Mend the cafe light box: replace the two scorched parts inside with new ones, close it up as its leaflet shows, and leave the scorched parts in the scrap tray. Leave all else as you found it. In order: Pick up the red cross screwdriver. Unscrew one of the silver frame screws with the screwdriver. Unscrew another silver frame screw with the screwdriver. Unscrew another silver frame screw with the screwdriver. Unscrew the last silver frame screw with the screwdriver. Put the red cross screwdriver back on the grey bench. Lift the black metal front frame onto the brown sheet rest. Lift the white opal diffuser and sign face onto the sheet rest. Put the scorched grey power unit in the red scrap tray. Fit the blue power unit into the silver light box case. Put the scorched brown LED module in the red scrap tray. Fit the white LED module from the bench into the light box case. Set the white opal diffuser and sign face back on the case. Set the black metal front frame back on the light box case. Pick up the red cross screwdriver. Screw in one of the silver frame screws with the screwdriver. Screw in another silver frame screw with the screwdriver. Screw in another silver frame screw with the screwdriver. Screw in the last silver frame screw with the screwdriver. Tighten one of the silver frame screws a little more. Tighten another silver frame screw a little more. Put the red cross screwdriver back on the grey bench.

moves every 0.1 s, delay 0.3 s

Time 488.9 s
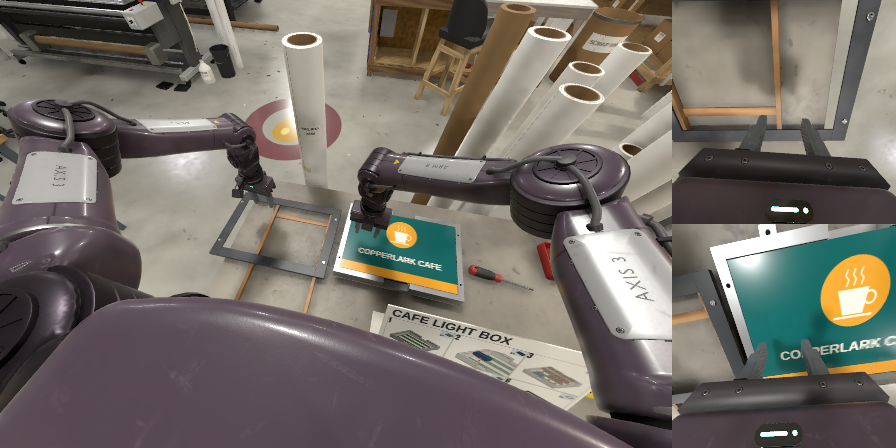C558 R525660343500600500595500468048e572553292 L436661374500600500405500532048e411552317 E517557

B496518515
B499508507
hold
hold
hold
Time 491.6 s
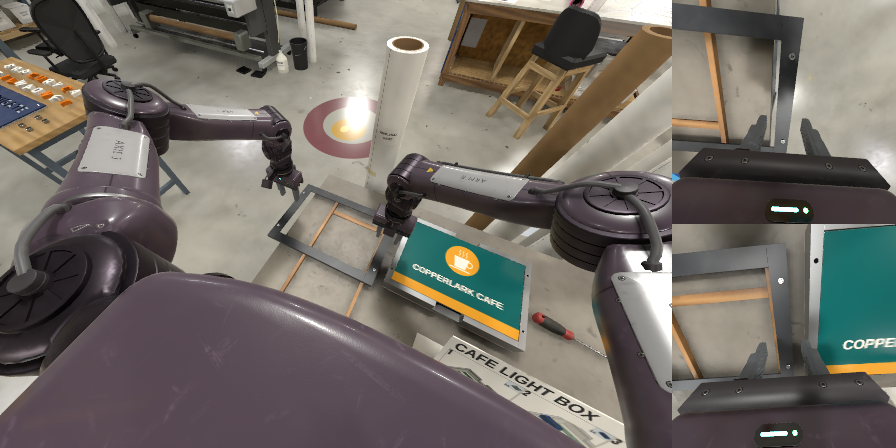C558 R541661338500600500589500454048e576553283 L458661382500600501411500546048e420552329 E526557

R500519499e496520501 L501519499e505520502
R501519498e497521501 L501518498e504521502
R501518498e498521501 L501517498e503521501
R501513498e499519500 L500513498e502519501
hold
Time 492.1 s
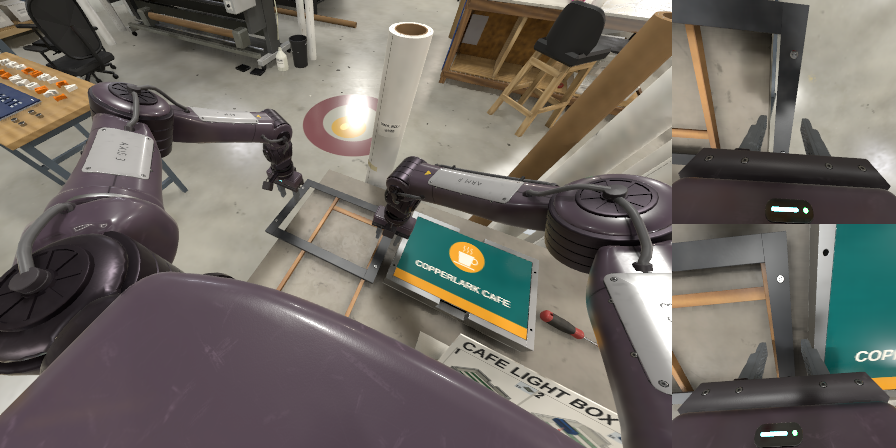C558 R541662338500600500589500454048e575554283 L458663382500600500411500546048e421553329 E526557

hold
R500499498
L500500498
hold
R501500499500500500496 L500500499500500500496
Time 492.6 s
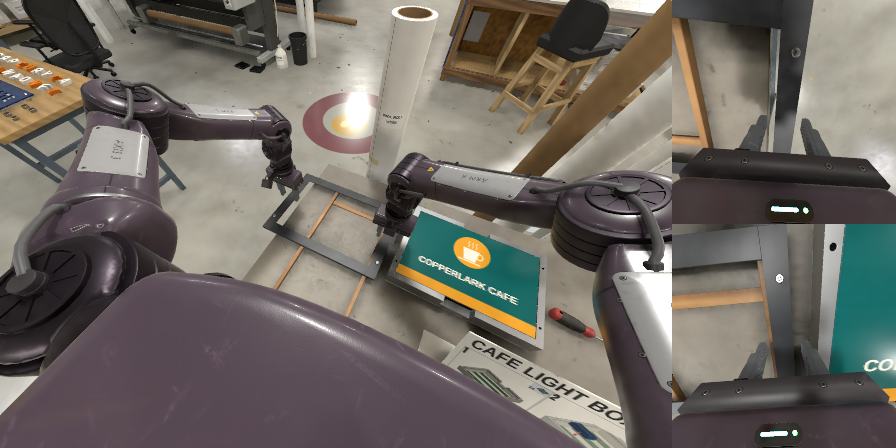C558 R541660338500600500589500454048e576553283 L458661382500600501411500546048e420552329 E526557

R501501499 L500500499
R500502498 L500501499
R500504498500500500506 L500503499500500500506
R500505498500501500500 L500504500
R500505498 L500504500
